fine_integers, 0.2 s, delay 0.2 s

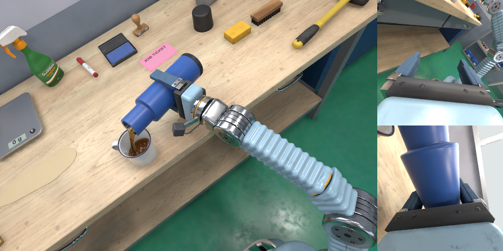R 680 -81 1017, 95 33 0, 4 -11 99, 79. L 367 300 848, 48 -80 -36, -67 -60 43, 94. Camera 268 4 1487, 49 -14 -86, -56 -81 -18
67975,-8130,101686,11311,14098,15314,7851,36709,30042,84818,20154,-5654,10515,9400

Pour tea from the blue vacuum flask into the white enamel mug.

68026,-8089,101929,11122,14157,15179,5600,36699,30044,84824,20155,-5664,10527,9400
